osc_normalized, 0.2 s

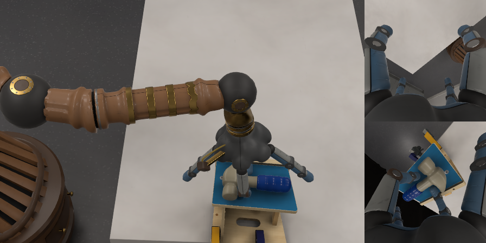R 935 -430 242, 14 -4 -99, 7 100 -4, 43, tips 0 -32 179, 140 0 163, 0 31 179, -140 0 163. L 834 275 449, 0 0 -100, 0 -100 0, 195, tips 0 110 179, 110 0 179, 0 -110 179, -110 0 179. Camera 850 -1256 1399, -5 65 -76, 100 5 -2

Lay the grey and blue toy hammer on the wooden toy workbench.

[-0.011, 0.004, 0.081, 0.000, 0.000, 0.000, 0.55, 0.000, 0.000, 0.000, 0.017, 0.000, -0.013, 0.000, 0.000, 0.000, -0.026, 0.000, -0.026, 0.000, 0.000, 0.000, 0.000, 0.000, 0.000, -1.00, 0.000, 0.000, 0.000, 0.000, 0.000, 0.000, 0.000, 0.000, 0.000, 0.000, 0.000, 0.000]
